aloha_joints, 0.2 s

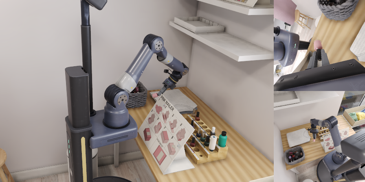R joints -10 47 76 18 89 65, 441 137 211, -55 21 -81, 76 54 -37, 15. Torso joints 534. Base. Camera -482 -1271 1034, 42 80 -44, 89 -45 4
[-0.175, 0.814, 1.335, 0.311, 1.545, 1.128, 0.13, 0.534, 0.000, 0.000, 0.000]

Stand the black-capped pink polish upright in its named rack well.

[-0.154, 0.772, 1.318, 0.237, 1.559, 1.264, 0.09, 0.534, 0.000, 0.000, 0.000]
